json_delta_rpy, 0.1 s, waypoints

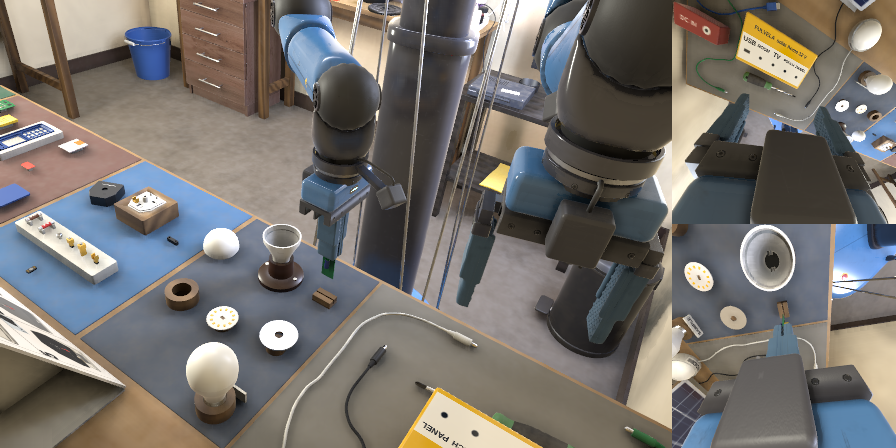R 400 -32 105, 1 0 -100, -96 29 -1, 2. L 609 192 282, 0 0 -100, 0 -100 0, 94. Base. Camera 949 105 570, -78 -19 -60, -30 95 9

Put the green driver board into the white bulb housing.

{"right": {"position": {"x": -4.8, "y": -14.8, "z": 33.0}, "rotation": {"roll": 0.0, "pitch": 0.4, "yaw": 0.4}, "grip": 0.00}, "left": {"position": {"x": -0.2, "y": -0.1, "z": 0.1}}, "base": {"forward": -0.2, "left": 0.1, "turn_left": 0.0}}
